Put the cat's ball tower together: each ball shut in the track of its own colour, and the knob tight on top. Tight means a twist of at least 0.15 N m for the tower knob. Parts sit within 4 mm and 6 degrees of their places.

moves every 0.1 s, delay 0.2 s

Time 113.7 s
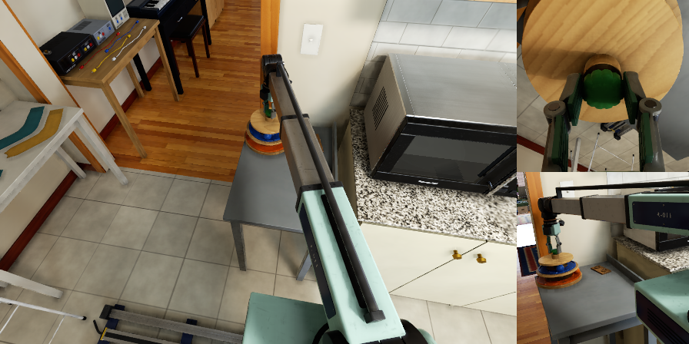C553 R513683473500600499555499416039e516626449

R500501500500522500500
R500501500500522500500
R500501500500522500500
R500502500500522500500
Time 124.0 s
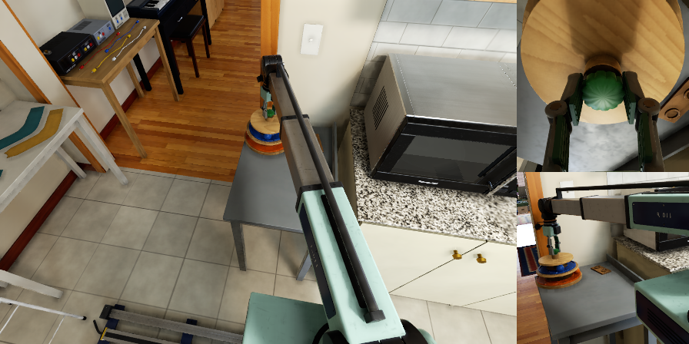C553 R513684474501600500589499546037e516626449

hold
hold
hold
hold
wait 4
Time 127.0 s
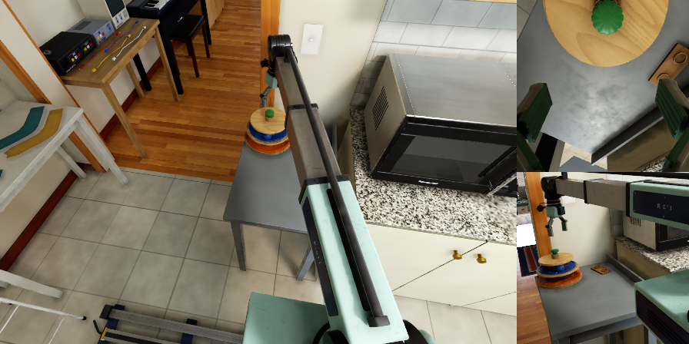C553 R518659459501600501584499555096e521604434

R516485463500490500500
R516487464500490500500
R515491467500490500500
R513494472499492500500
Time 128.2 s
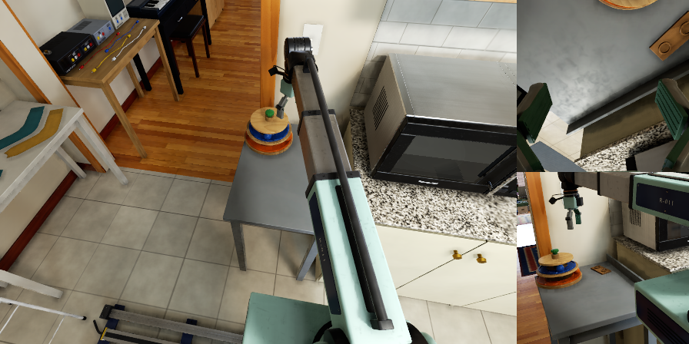C553 R528651437501600501569499572096e531598412

hold
hold
hold
hold
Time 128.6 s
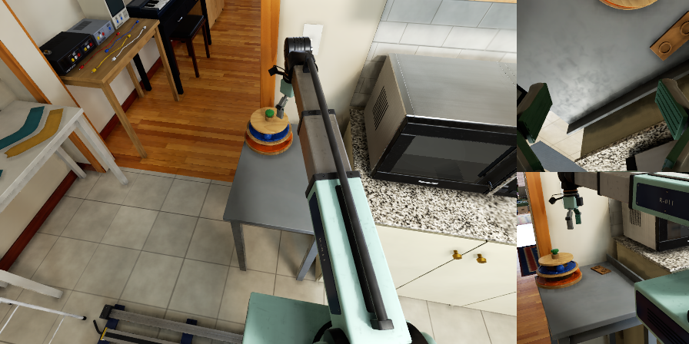C553 R528651437501600501569499572096e531597412

hold
hold
hold
hold
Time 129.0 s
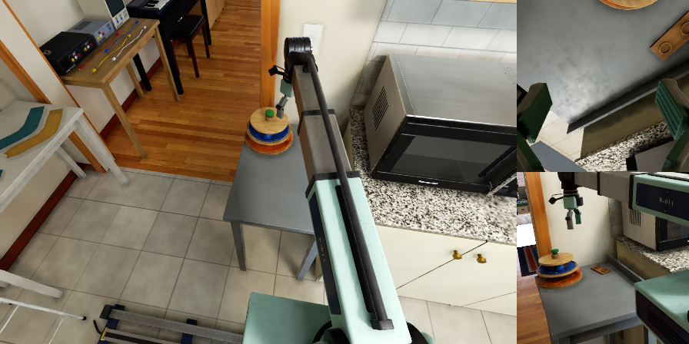C553 R528651437501600501569499572096e531597412

done
